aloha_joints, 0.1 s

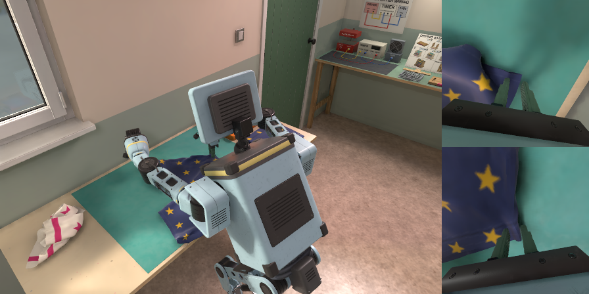R joints 127 28 -94 89 -84 88 -15, 554 -124 16, -6 2 -100, 97 -25 -7, 24. L joints 122 15 -79 32 82 -96 -64, 702 251 15, -6 -1 -100, 98 17 -6, 25. Torso joints 290. Base. Camera -623 684 1091, 65 -48 -58, -61 -79 -2
[2.121, 0.262, -1.386, 0.551, 1.427, -1.677, -1.119, 0.22, 2.214, 0.488, -1.635, 1.549, -1.465, 1.539, -0.260, 0.22, 0.290, 0.000, 0.000, 0.000]

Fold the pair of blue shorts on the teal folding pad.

[2.114, 0.282, -1.383, 0.595, 1.430, -1.685, -1.095, 0.20, 2.212, 0.493, -1.636, 1.565, -1.468, 1.536, -0.249, 0.19, 0.289, 0.000, 0.000, 0.000]
